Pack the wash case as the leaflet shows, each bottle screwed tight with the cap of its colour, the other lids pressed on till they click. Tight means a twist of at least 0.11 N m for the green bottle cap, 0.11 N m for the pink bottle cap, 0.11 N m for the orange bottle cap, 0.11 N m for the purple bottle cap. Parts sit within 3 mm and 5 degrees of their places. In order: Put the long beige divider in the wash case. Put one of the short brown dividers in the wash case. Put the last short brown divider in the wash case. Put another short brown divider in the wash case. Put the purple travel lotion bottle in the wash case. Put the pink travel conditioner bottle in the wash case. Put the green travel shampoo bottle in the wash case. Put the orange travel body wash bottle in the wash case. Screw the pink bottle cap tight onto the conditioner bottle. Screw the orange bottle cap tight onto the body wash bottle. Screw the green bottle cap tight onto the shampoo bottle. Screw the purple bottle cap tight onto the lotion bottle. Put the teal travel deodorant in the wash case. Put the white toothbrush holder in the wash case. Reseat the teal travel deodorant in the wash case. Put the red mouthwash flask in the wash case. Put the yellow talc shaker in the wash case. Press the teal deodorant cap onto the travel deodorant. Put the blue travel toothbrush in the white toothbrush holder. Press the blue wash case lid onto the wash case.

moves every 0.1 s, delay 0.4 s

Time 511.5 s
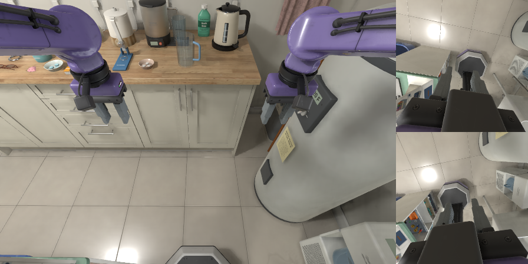C552 R553591329500600500600500500039e588509254 L447591329500600501600500500041e425505251 E500552

B556500499
B548500499
B539500498
B528500498
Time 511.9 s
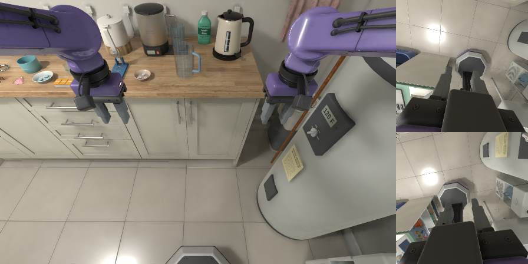C552 R553591329500600500600500500039e588509253 L447591329500600501600500500041e425505250 E500552

B516500499
B506500501
B503500506
B505500513
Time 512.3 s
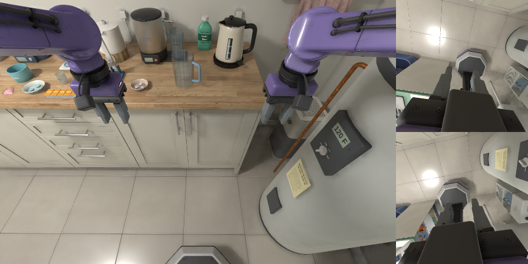C552 R553591329500600500600500500039e588509255 L447591329500600500600500500041e425505251 E500552

B509500520
B514500525
Le495502501 B518500531
R499501502 L499501502 B521500536
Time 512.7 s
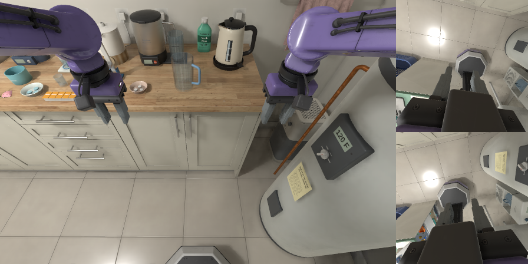C552 R553591329500600500600500500039e588509258 L447591329500600501600500500041e425505255 E500552

B524500542
B527501548
L499500500 B530501554
B533501559
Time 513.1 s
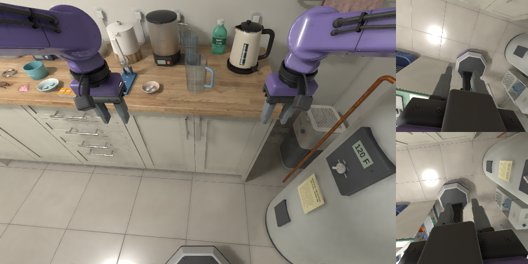C552 R553591329500600500600500500039e588509255 L447591329500600501600500500041e425505254 E500552

L499501501 B536502563
R499500501 B539502569
B541502572
B543503575
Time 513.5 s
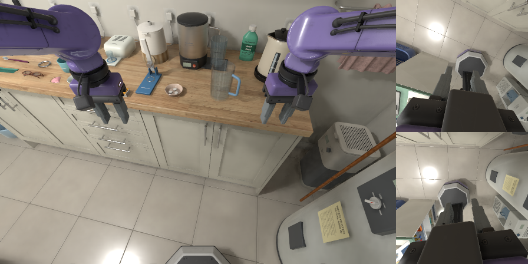C552 R553591329500600500600500500039e588509255 L447591329500600501600500500041e424505254 E500552

B545503580
R498500501 B546503581
B547504583
B548504585
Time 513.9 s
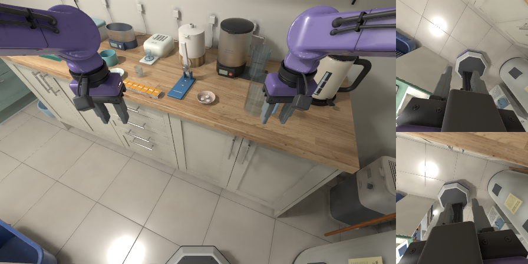C552 R552591329500600500600500500039e588509253 L447591329500600501600500500041e424505254 E500552

L498500499 B549504585
B550504586
B550504587
B549504586
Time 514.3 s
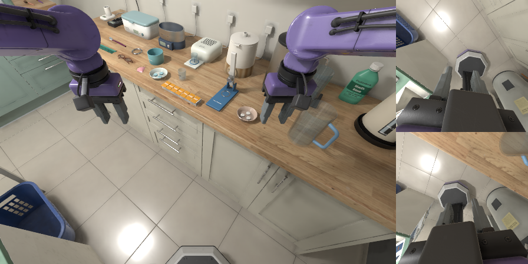C552 R552591329500600500600500500039e588509252 L446591329500600501600500500041e424505254 E500552

L499500500 B549504585
B548504584
B547504582
B546504580
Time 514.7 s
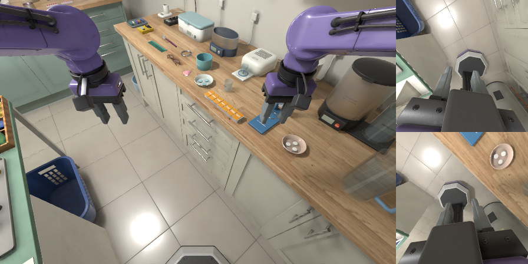C552 R552591329500600500600500500039e588509252 L446591329500600501600500500041e424505253 E500552

B544504577
B542504573
B540503569
R500499498 B538503564
